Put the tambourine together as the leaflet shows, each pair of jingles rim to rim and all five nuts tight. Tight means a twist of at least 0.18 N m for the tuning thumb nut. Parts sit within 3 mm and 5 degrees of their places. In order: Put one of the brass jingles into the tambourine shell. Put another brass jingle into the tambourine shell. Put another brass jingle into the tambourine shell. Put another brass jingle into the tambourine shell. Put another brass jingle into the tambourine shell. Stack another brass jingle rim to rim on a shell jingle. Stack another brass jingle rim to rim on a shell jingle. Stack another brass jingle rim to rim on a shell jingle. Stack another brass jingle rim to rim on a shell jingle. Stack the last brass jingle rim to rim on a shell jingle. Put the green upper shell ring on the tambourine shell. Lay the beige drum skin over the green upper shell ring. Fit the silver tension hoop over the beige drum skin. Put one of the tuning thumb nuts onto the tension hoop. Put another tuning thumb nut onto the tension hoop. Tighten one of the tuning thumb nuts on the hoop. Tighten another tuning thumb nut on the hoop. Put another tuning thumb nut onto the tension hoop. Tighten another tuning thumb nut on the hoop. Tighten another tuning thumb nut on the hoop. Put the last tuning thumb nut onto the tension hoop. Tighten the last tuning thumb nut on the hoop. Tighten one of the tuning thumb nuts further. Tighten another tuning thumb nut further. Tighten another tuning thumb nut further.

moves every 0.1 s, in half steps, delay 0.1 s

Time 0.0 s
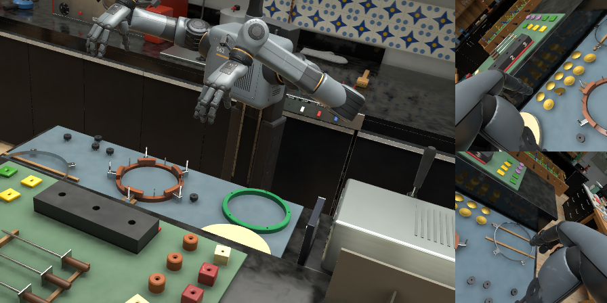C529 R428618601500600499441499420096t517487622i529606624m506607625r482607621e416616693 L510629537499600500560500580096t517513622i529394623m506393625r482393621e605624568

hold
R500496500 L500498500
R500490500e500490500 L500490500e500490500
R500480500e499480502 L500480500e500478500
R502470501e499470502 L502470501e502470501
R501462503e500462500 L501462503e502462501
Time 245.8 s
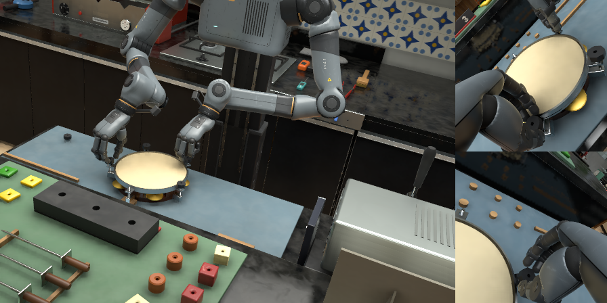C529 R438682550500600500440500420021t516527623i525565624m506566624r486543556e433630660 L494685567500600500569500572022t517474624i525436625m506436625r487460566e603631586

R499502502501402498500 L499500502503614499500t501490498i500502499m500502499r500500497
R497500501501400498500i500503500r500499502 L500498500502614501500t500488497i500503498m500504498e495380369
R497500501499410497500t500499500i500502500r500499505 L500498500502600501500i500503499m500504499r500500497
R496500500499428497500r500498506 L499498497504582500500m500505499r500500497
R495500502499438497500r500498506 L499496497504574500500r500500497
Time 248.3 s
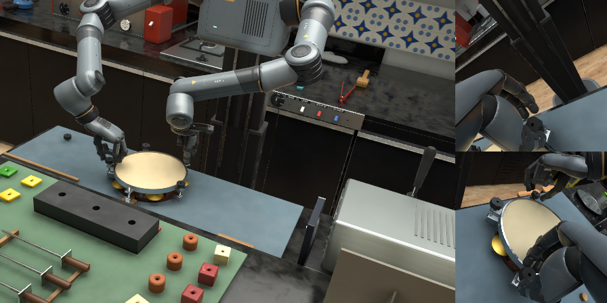C529 R438683551499600501598501480018t516530623i525563624m506565624r487540564e408600635 L495685568501600499508499400029t518477623i525432624m506430625r487458556e573594547

R502500501497592501500r500500497 L499500502499396502500i500498500r500501505
R501500503498576499500r500500497 L498500499498414504500r500500507e563480497
R502500501499564497500e498504548 L498502499499426502500t499500500i500498501r500501506
R502500501498560499500r500501497 L496502500499430502500r500501505
R502500501497560501500e519544550 L496500505498432504500e562544528
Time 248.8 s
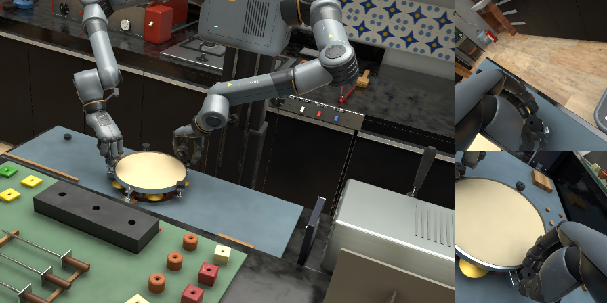C529 R438683551500600501562501421018t516530623i525563625m506565625r487540560e406597647 L495685567502600500577499437031t517477624i526430624m506430625r487459563e587590547

R504500502499560502500 L497498507500432504500
R504500500499562502500t502509498m500495498r500501499 L500500504498430504500
R503500499499574502500 L500500500497416501500
R503500497499588502500 L499500497497398501500
R502498496499598502500 L498500495495386502500
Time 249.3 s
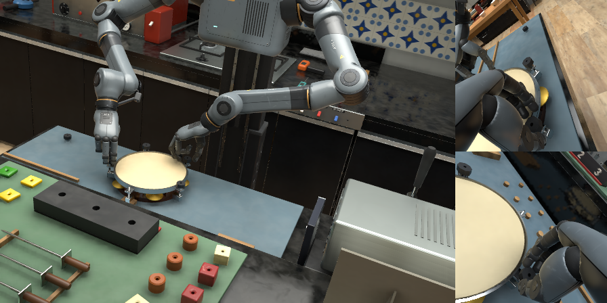C529 R438683551500600501506501400018t516529623i525563625m506565625r487542557e415613659 L494684568501600501600499500031t517477624i526429625m506430625r487460566e604610561

R501498498499602502500t502509498i500497499r500501499 L500498496495382502500t500498500i500502500m500501500
R501498498499590502500t501504499i500498499m500498499e581566475 L502498496495398502500t500494500i499506500m500505500
R502498496501568503500t500499500i500499500m500501500r500499500 L501500498496422500500i499506500
R502498496501540503500t500498500i500501500r500499501 L499500497498454499500t500495500i499507500m500505500e468526536
R501500498t500498500i500502500m500501500 L498498499498482499500t500501500m500505500
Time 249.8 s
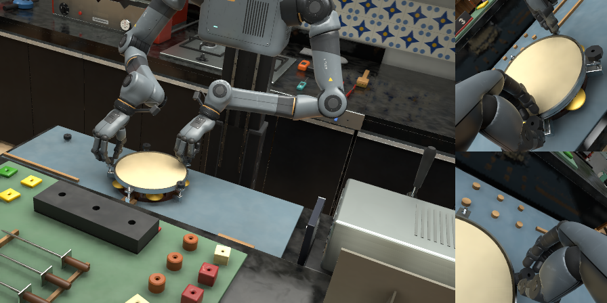C529 R438683550501600500428500431019t516529623i525563625m506566625r487542557e438634657 L494685567500600501554499584022t516473624i525435625m506434625r487460566e598636592

Rt500497500i500503500m500502500 L498498499t501497499i500502499m500501499
Rt500496500i500504500m500504500 Lt501493498i500502499m500501499r500499499
Rt500496500i501505500m500504500r500499504 Lt501488497i500503498m500502498r500500497
Rm500502500r500499505 Li500504499m500503499
Ri500503500r500499506 Lm500504499r500500497
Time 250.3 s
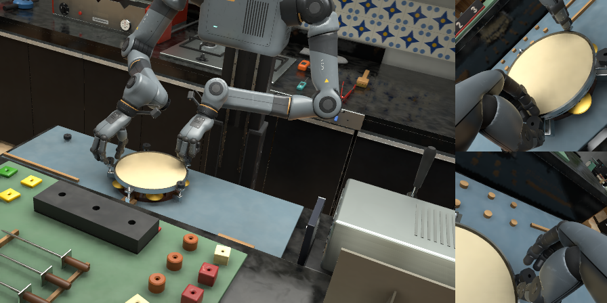C529 R438683550500600500426500433028t516524623i525568625m506570625r487541558e439635656 L494685567500600500551499586019t516472623i525438624m506436624r487460565e597636592

Rr500499505 Li500505499r500500497
R499500502500488500500r500500504 L498498499500516500500r500500497
R499500502500466500500 L498500499500540500500i500504499r500500497
R500502500500438500500 L497500501500572500500r500500497e540454435
R499502502501414498500r500500501 L499500502500600500500
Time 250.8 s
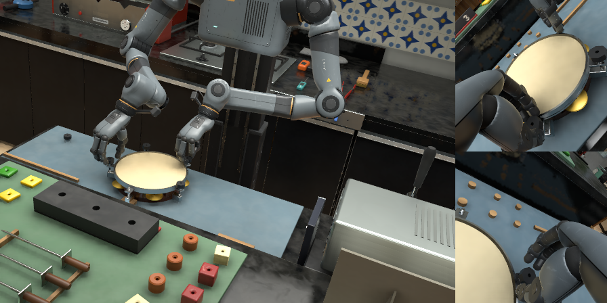C529 R438683550500600500434500425031t516523623i526571625m506570625r487541566e436633658 L494685567500600500563500578018t516472623i525439624m506437624r487460560e600634589

R499502502499402497500e408418516 L499500502503612499500e526402383
R497502501499400497500 L499502502503614497500r500499499
R496500500499410497500 L499500502504604500500
R496498500499428497500 L502500501504582500500
R497498503499440497500 L502500501503570499500m500502499r500499499e435388420
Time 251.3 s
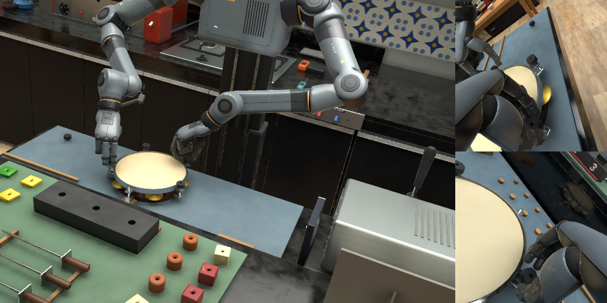C529 R439683550499600500515501401031t516523623i526571625m506570625r487541567e414612658 L494685568500600499600500490018t517472623i525439624m506437624r487459558e603608559

R496498505501444498500 L502500501503566499500
R495500502501446498500 L503500499503562499500
R496500500501446498500 L503500499501562498500e438466481
R498498499501446498500 L502498501501562498500e467516500
R501498498501444498500 L502498501503564499500
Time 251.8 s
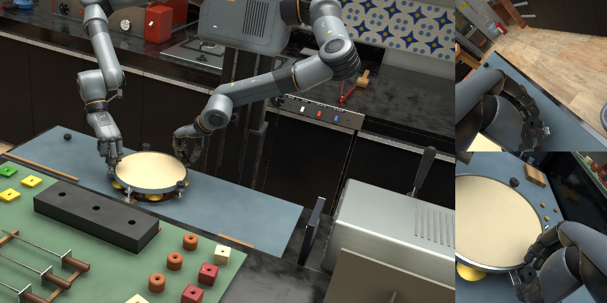C529 R438683551499600500564501423031t516523623i526571625m506570625r487541567e405596646 L495685567500600499576499435018t517472623i525438625m506436624r487458557e585586545

R503498499501426498500 L502500501503584497500
R503498499501406498500 L502498501503608497500
R499498497501396498500 L502498501503618497500
R498498499501396498500 L502498501501618498500e398504518
R502498501503396499500 L502498501501618498500
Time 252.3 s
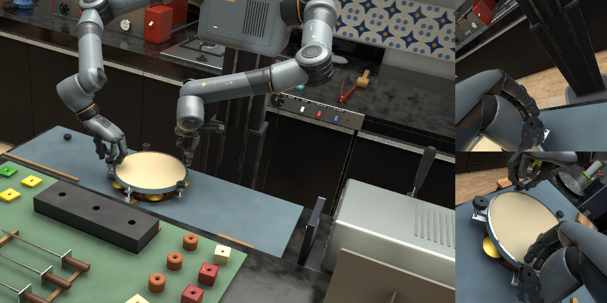C529 R437683550500600499600500497031t516523623i526571625m506570625r487541567e411600627 L495685567499600500488500401018t517471623i525438625m506436624r487458557e563593549

R504496502502400501500t501503500i500498500m500497500 L502498501501614498500t500493499i500503499r500499500e410492525
R502496501502418501500t501505500i500495500m500495500 L502496501499594497500t500498500i500501500m500501500
R500498500502444501500m500495500 L502498501499566497500t500501500i500499500m500499500r500501500
R502498501502490501500t500504500i500495500m500495500 L504498502499512497500i500498500m500498500r500501500
R502500501502534501500t500503500i500495500m500495500 L503500503498460499500t500501499i500498500m500497500
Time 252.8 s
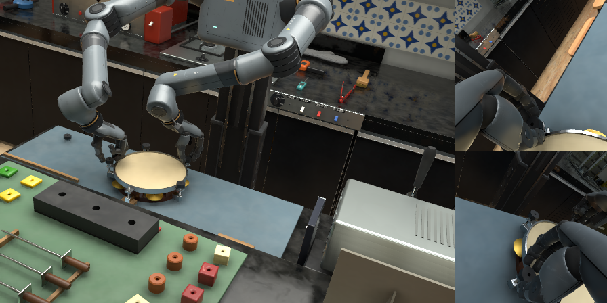C529 R438683550500600500578500563023t517527623i525567625m506566625r487541567e419601613 L495685567499600500420500440020t517473624i525438625m506436624r486458557e549592553

R501500503501570503500t500499500i500499500m500499500e470496548 L502502505500420500500t500501499i500497500m500497500e547506484
R502500501499592502500t501503499i500499499m500498499r500500499 L502500505500396500500t500504500i501494500m500496500r500500502
R502500501500602500500t501508498i500497499m500497498r500500497 L500500504499386502500t500504500i501494500r500501505e589506477
R503500503500604500500t501511498m500495498 L500500504499382502500r500502506
R503500503499604502500t501509498i500497499m500495498r500500497e468478586 L501500503499380502500t500500501r500501506e603492485
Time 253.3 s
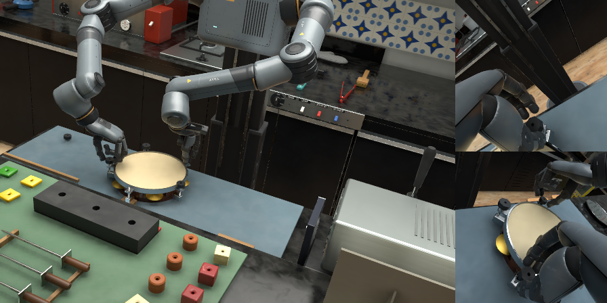C529 R438683550499600501600501502020t517528623i525564624m506564625r487541566e411601627 L495685567500600499483499402030t517477623i525431625m506431624r487459559e564593549

R502500501499600502500t502510498i500496499m500494498r500500497 L499500502501386503500t500499500m500499500r500500505
R502500501498586499500m500493498r500500497 L499500502501404503500e573478493
R502500501496568498500r500500497 L499502502499422502500r500500502
R502500501498560499500r500500497e503514547 L498502499499430502500
R504500502500558500500 L497500501499432502500e553516513
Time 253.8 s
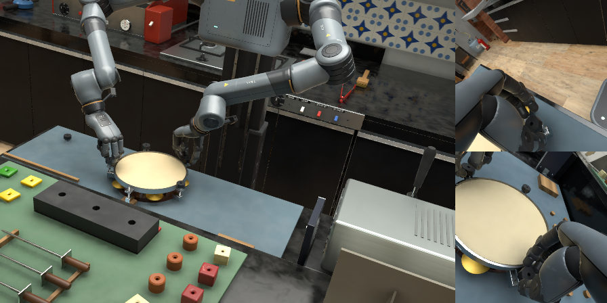C529 R438683550499600501568501426018t517529623i525564624m506564625r487541561e405595645 L495685567501600499571499430031t517477623i526430625m506429624r487460566e585589546

R504500500498558499500r500501498 L498498505500434504500e576572541
R504500500497558501500 L500500504498436504500
R504500500499560502500 L502500501497432501500
R505500498499572502500r500501499 L498500499497416501500
R503500497499590502500 L496502498497398503500
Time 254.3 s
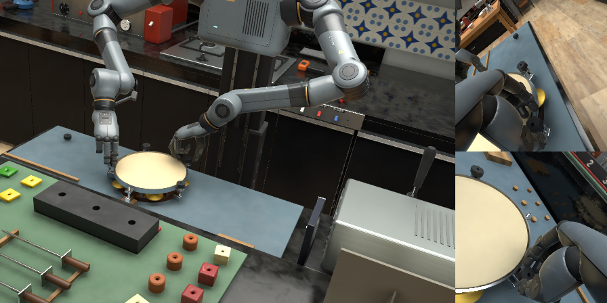C529 R438683551500600501519501402018t517529623i525563624m506564625r487542558e411608657 L494684568501600501599499485031t517477623i526430625m506429624r487460566e601605557

R501500498499600502500 L500500496497386503500
R502500496499602502500t501508498m500495498 L502498496497384503500t500499500i500502500m500501500
R503498497499586502500t500503499i500499500m500498499 L502500496497400501500t500494500i500505500m500507500
R502498496501562503500t500499500i500501500m500501500 L499500497496426500500t500490500m500509500
R501500498501520503500t500498500 L499500497496468498500t500496500i500505500m500504500
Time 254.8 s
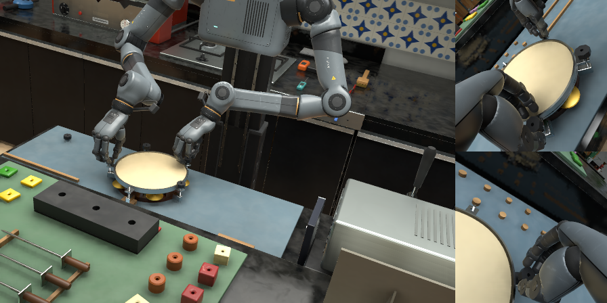C529 R438683551501600500437501422018t516530623i525563624m506565625r486542557e434631659 L494684567500600501567499575028t517475623i525432625m506431624r487460566e601634589

R501502498499474502500t500498500i500502500m500501500 L498500499498512499500t500502500i500505500m500504500
R500502500500436500500t500497500i500503500m500502500 L497502501498544499500t501497499i500501499m500501499e526472457
R499502502500412500500t500495500i500505500m500505500r500500501 L499502502498564499500t501492498i500502499m500502499r500500498
R498502504500400500500t500495500i500505500m500505499r500499505e406412510 L499500502501572498500t501488498i500502499m500503499r500500497
R498502504501396498500r500498506 L500500500501572498500t500490498m500503499r500500497
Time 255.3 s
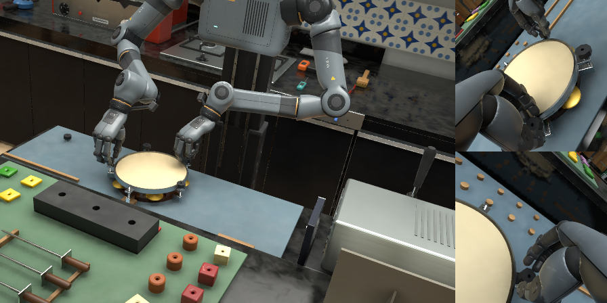C529 R439683550500600500464500407025t516525623i525567624m506568625r486542557e427626661 L494685567500600499576500565020t517473623i525437624m506437624r487460566e603631585

R497500501499406497500t500499500r500498506 L499500497502566501500i500503500m500505499r500500497
R496498500499418497500t500501500r500499505 L499500497502558501500m500505498r500500497
R496500500501426498500 L498500499502554501500i500502499r500500497
R494500499501428498500m500499500 L500500500501552498500t499490497r500500497
R494498499501430498500e488464444 L500500500501550498500m500503499e475432434
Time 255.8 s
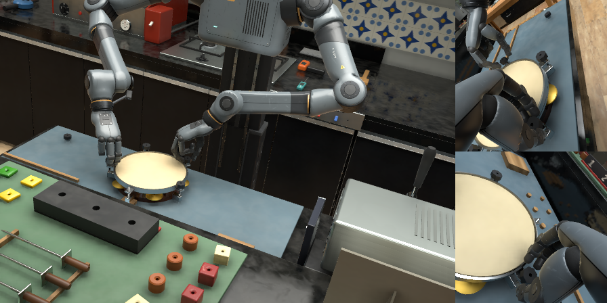C529 R438683551499600500547501412031t516523623i526570624m506571624r487540566e407600651 L494685568500600500599500511018t518472623i525439624m506438624r487460561e606616567

R496496498501426498500 L497500501503554499500m500504499r500499498
R500498500502412496500 L499500502503562499500
R501498498502402496500 L499500502503568499500
R502496496502400496500 L501500498501568498500t499491498r500499498
R502498496501402498500 L503500499501568498500
